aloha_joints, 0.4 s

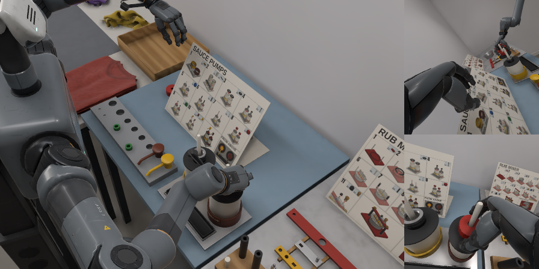R joints 55 97 -84 137 32 -29 94, 489 -188 1040, -1 37 -93, 100 3 0, 70, tips 17 3 124, 27 90 125, 6 90 124, -13 40 67. L joints -10 90 23 112 136 -58 -48, 496 315 1204, 18 -32 -93, -46 81 -37, 34, tips 16 -21 124, 26 -72 125, 6 -72 125, -13 -40 66. Torso joints 760. Base. Camera 195 -784 1967, 23 63 -74, 94 -35 0
[-0.179, 1.564, 0.402, 1.960, 2.369, -1.019, -0.844, 0.36, 0.016, -0.021, 0.124, 0.026, -0.072, 0.125, 0.006, -0.072, 0.125, -0.013, -0.040, 0.066, 0.952, 1.693, -1.466, 2.398, 0.552, -0.507, 1.645, 0.73, 0.017, 0.003, 0.124, 0.027, 0.090, 0.125, 0.006, 0.090, 0.124, -0.013, 0.040, 0.067, 0.760, 0.000, 0.000, 0.000]

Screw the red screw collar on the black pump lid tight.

[-0.179, 1.564, 0.401, 1.960, 2.369, -1.019, -0.844, 0.36, 0.017, -0.021, 0.124, 0.026, -0.072, 0.125, 0.006, -0.072, 0.125, -0.013, -0.040, 0.066, 1.137, 1.689, -1.572, 2.341, 1.086, -0.366, 0.998, 0.73, 0.017, 0.003, 0.124, 0.028, 0.089, 0.125, 0.006, 0.090, 0.124, -0.013, 0.040, 0.066, 0.760, 0.000, 0.000, 0.000]
